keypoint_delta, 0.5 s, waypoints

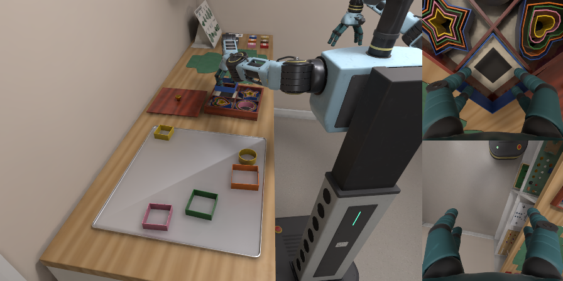R 639 428 1282, 0 100 0, -100 0 -9, 112, tips 19 -66 131, 19 66 131, -19 66 131, -19 -66 131. L 82 650 1306, 0 100 0, -87 0 -49, 70, tips 18 43 131, 19 -43 131, -19 -43 131, -19 43 131. Base. Camera 1589, 0 63 78, 100 0 0

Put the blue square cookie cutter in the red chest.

R500500500 L500507500463499480536499522t503524495i500464490m500459486r500538489 B500500500
